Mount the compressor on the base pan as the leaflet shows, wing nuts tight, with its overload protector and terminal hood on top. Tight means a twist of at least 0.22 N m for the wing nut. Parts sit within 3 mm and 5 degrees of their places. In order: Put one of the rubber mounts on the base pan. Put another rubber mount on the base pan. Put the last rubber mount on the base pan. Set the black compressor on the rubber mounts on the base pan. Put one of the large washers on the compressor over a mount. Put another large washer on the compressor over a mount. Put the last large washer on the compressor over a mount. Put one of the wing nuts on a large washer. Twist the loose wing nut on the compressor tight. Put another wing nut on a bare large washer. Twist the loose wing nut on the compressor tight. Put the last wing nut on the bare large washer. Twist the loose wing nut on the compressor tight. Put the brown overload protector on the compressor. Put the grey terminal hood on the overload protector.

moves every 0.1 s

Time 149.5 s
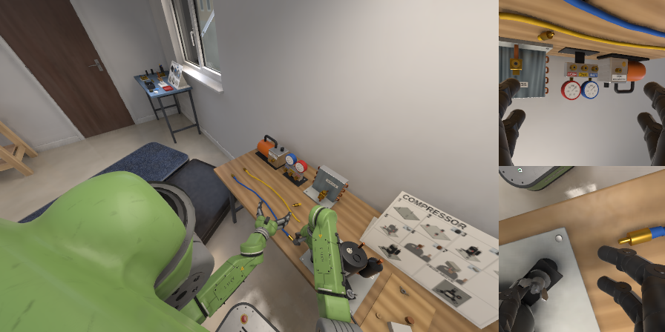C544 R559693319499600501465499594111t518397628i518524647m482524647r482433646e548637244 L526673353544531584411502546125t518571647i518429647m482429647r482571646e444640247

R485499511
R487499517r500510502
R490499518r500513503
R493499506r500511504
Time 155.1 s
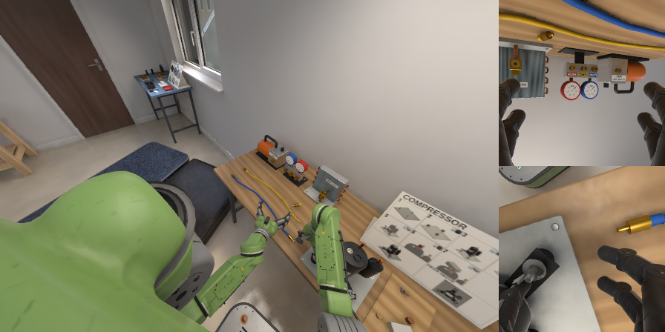C544 R562693320499600501465499594112t518396628i518524647m482524647r482434647e549636246 L526674353544531584411502546125t518571647i518429647m482429647r482571646e444640247

R486500490r500500499
R485500495r500501499
R484500503
R484500510r500505500
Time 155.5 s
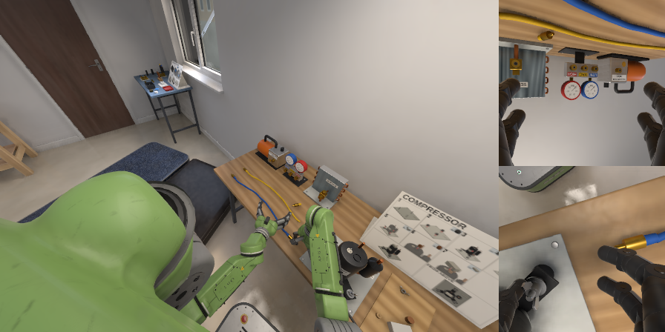C544 R556694320499600501465499594112t518396628i518524647m482524647r482430645e547637244 L526673353544531584411502546125t518571647i518429647m482429647r482571646e444640248

R486499517r500508502
R490499518r500513504
R493498506r500511504
R496499491r500507503
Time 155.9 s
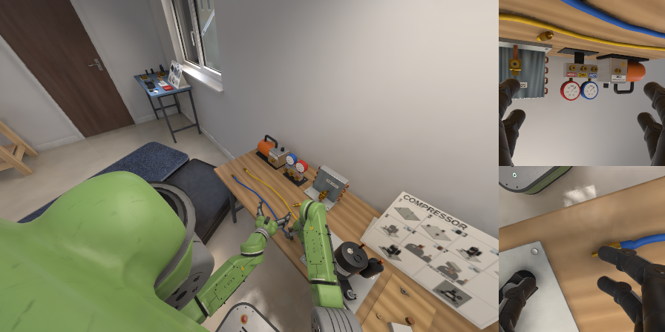C544 R553693324499600500465499594112t518396628i518524647m482524647r482441648e546635249 L527674353544531584411502546125t518571647i518429647m482429647r482571646e445640247

R502499489r500497500
R509498495r500494499
R513498503r500494498
R514499508r500496498
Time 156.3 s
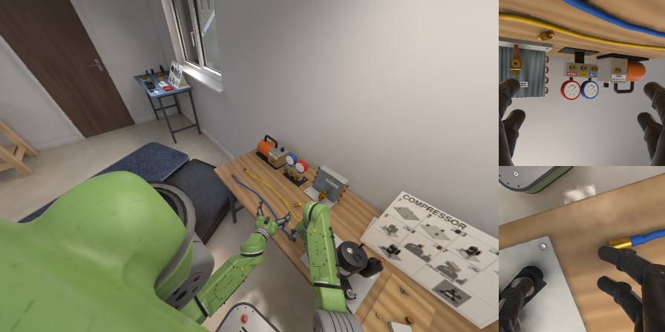C544 R556693324498600500465499594112t518396628i518524647m482524647r482436647e547635248 L526673354544531584411502546125t518571647i518429647m482429647r482571646e445640248

R514500508r500495498
R515500503r500493497
R516499495r500491497
R518499488r500489497
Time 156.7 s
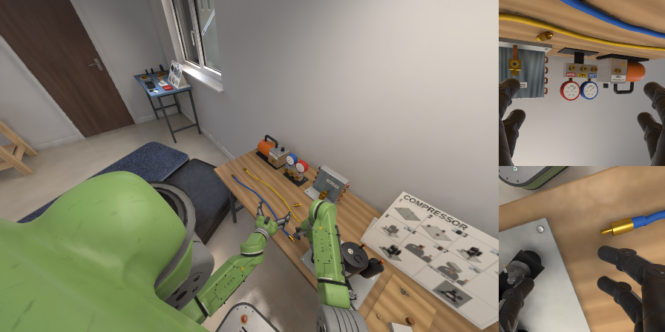C544 R562693324498600501466499594112t518396628i518524647m482524647r482438647e550634249 L527674353544531584411502546125t518571647i518429647m482429647r482571646e445640247

R515500480r500487496
R510501479r500487496
R507501491r500489497
R504500505r500502501
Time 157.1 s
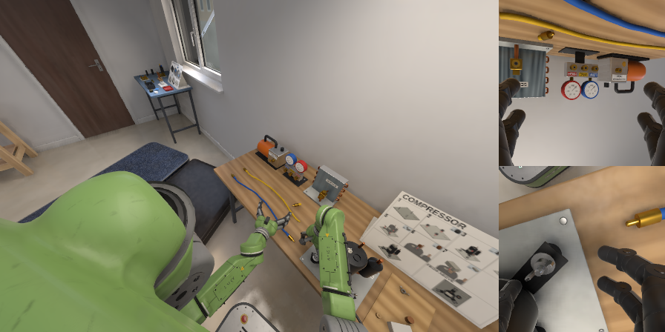C544 R566693320498600501465499594111t518397628i518524647m482524647r482424643e550636245 L526673354544531584411502546125t518571647i518429647m482429647r482571646e444640248

R499500507r500508503
R493500503r500510503
R487501495
R485501490
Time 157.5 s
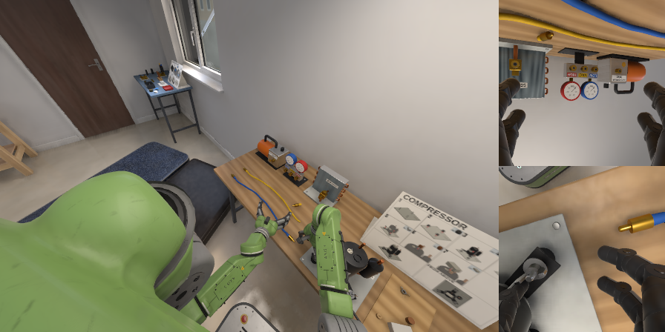C544 R562694320499600500465499594111t518397628i518524647m482524647r482433646e549636245 L526674353544531584411502546125t518571647i518429647m482429647r482571646e444640247

R485500490r500504501
R486500494r500505502
R485500502r500505502
R484500510r500506502
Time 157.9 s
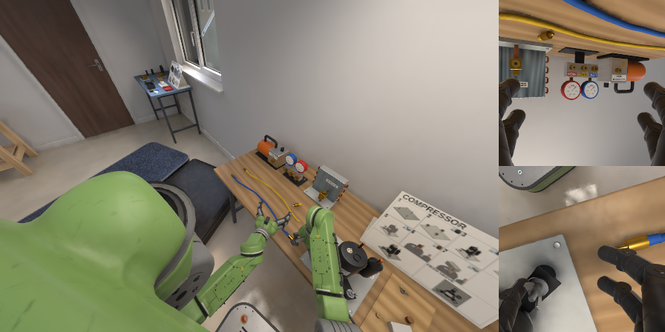C544 R557694320499600500465499594112t518396628i518524647m482524647r482433647e547637244 L526673353544531584411502546125t518571647i518429647m482429647r482571646e444640248

R486499516r500507502
R490498517r500509502
R493497507
R495498495r500508501
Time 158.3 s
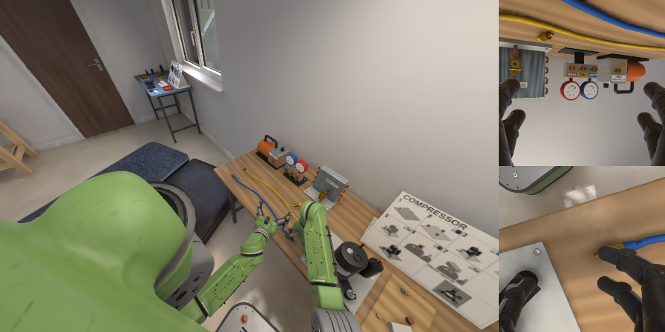C544 R553694324499600500465499594112t518396628i518524647m482524647r482440648e546635248 L526674353544531584411502546125t518571647i518429647m482429647r482571646e445640247

R497500491r500498499
Rr500495499
Rr500494499
Rr500496499
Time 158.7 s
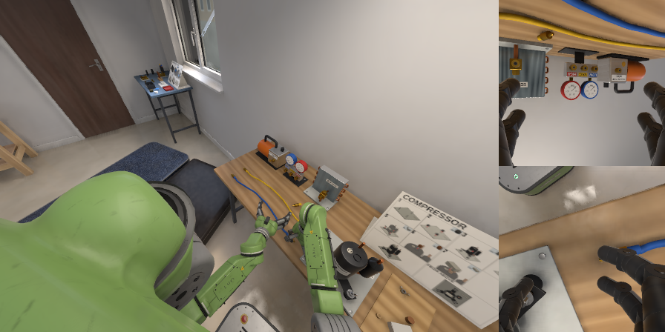C544 R552694323499600500465499594112t518396628i518524647m482524647r482436647e546636247 L526673353544531584411502546125t518571647i518429647m482429647r482571646e444640247

hold
hold
R500499499
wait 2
R506498500
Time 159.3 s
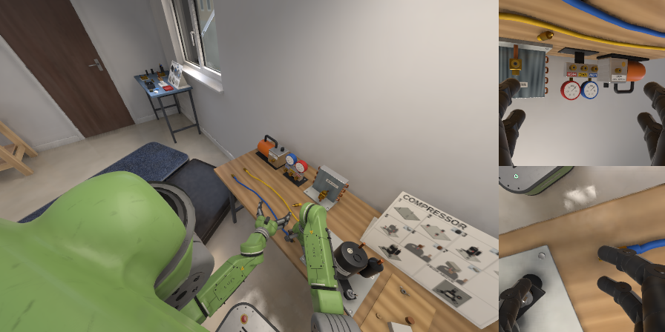C544 R552694323499600500465499594112t518397628i518524647m482524647r482435647e546636247 L526673353544531584411502546125t518571647i518429647m482429647r482571646e444640247

R511496501
R511497504
R509498507r500499500
R510499508r500502501
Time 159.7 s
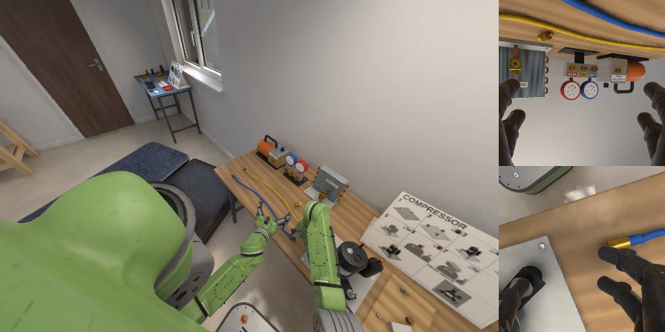C544 R556693324498600500466499594111t518397628i518524647m482524647r482433646e548635249 L527673353544531584411502546125t518571647i518429647m482429647r482571646e445640248

R512499506r500503501
R514499505r500506502
R515499505r500508502
R516499505r500508502
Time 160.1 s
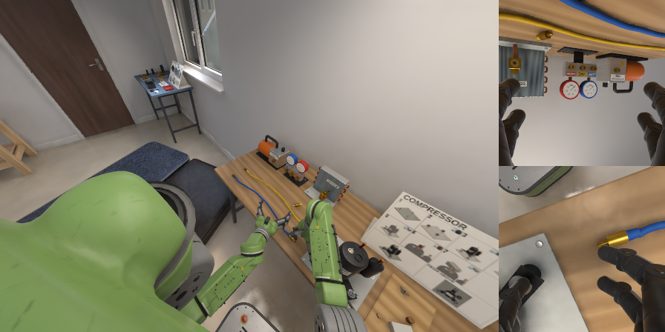C544 R558693325497600499470500595111t518397628i518524647m482524647r482434647e550634251 L527673354544531584411503546125t518571647i518429647m482429647r482571646e446641248

R517499506r500508501
hold
R515500506r500505500
Rr500502500
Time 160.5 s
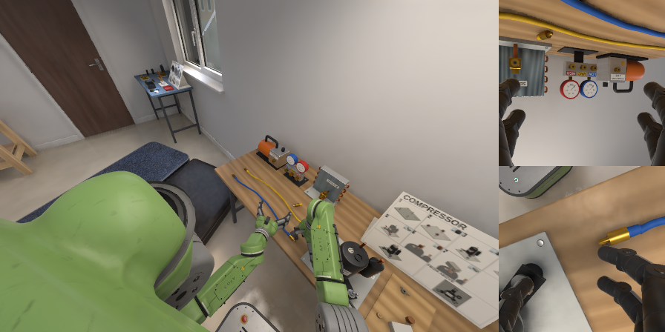C544 R559693325497600499472500596112t518396628i518524647m482524647r482437647e551634251 L528673354545531584411503546125t518571647i518429647m482429647r482571646e446641248

Rr500501500
Rr500498500
R508499503r500496500
R502499500
R497496498r500496500
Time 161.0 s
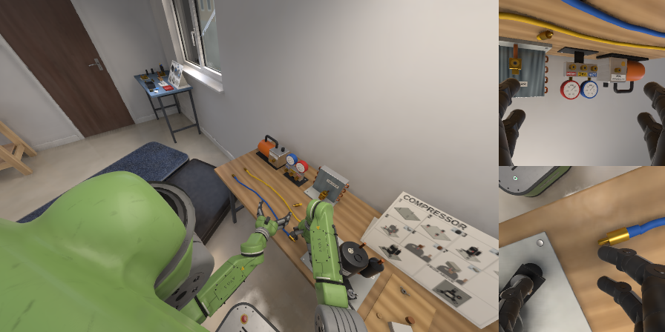C544 R558693325498600500470499595112t518396628i518524647m482524647r482436647e550634250 L527673353544531584411502546125t518571647i518429647m482429647r482571646e446640248

R495493496r500494499
R495488496r500492498
R496486496r500493497
R497490497r500500499
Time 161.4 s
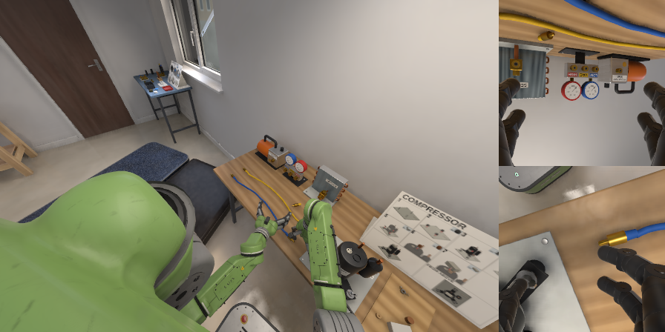C544 R555689323498600501466499594112t518396628i518524647m482524647r482429646e547635248 L526674353544531584411502546125t518571647i518429647m482429647r482571646e444640247

Rr500504501
Rr500505501
hold
R500499498t500521514i500497500m500497500r500504500
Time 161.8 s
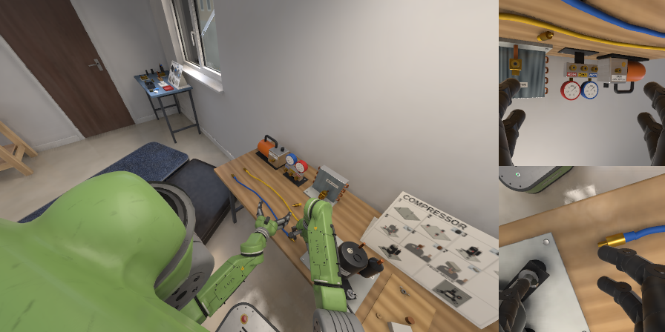C544 R555688323499600500465499594111t518397628i518524647m482524647r482434646e547634248 L526674353544531584411502546125t518571647i518429647m482429647r482571646e445640247

R500493492500499500500t500538518i500495500m500495500r500508500
R501488484500497500500t500537515r500513500
R503489471500493500500t500526505i500495500m500495500r500513500
R507493459500490500500t500517501m500496500r500513500
